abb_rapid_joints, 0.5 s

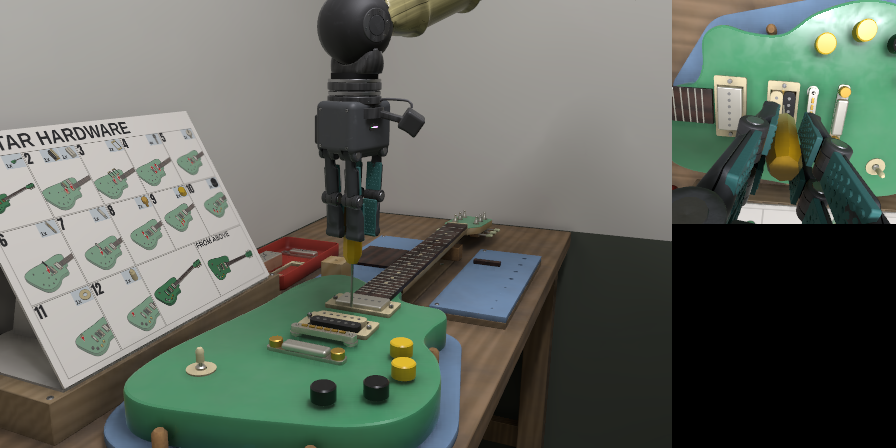R joints 131 38 47 108 -63 -68 71, 705 -175 188, 1 0 -100, 31 95 0, 20. Torso joints 638. Base. Camera 469 568 379, 32 -92 -24, -94 -33 0
MoveAbsJ [131.5,37.7,47.4,108.5,-62.7,-68.4,71.4], vmax, fine, tool0;
g_MoveTo 19.9;
Set_torso [638.0];
Set_base [0.0,0.0,0.0];

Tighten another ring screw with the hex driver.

MoveAbsJ [125.3,40.5,55.4,106.1,-66.6,-74.1,12.8], vmax, fine, tool0;
g_MoveTo 0.0;
Set_torso [637.1];
